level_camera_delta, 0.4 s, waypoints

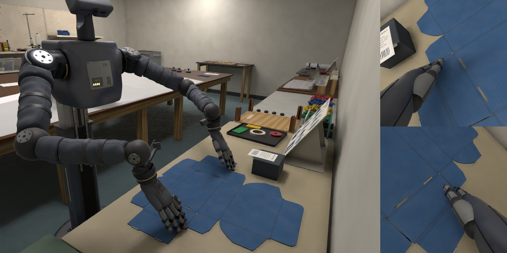R -96 519 644, -31 93 22, 90 36 -26, 30, tips 56 104 75, 27 143 97, 4 155 100, -18 144 99, -39 121 88. L 113 517 1002, -37 93 6, -82 -36 45, 27, tips 55 -104 75, 26 -140 101, 4 -152 104, -18 -145 97, -40 -123 85. Base. Camera 1347, 1 34 94, 100 -3 0

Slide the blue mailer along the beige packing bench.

R472501518500500501498t500500500i500499501m501496504r500502497l500502497 L471502518501500501501t500500500i500497496m500499496r500500500 B500500500
